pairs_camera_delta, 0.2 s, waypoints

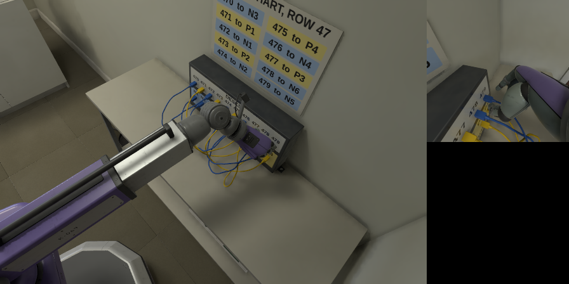R 170 3 828, 40 9 91, 70 62 -36, 15, tips 15 23 122, 16 73 123, 7 35 82, -8 31 74, -18 32 66. Base. Camera 873, 5 -56 -82

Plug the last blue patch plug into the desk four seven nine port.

position x=-41 y=-30 z=-35 rotation rx=+0.1 ry=+0.1 rz=+0.1 grip=-1 thumb thumb_x=+0 thumb_y=+0 thumb_z=-1 index index_x=+0 index_y=+0 index_z=+0 middle middle_x=+0 middle_y=+1 middle_z=+3 ring ring_x=+0 ring_y=+1 ring_z=+3 little little_x=+0 little_y=+0 little_z=+2 | base forward=+0 left=-1 turn_left=+0.0
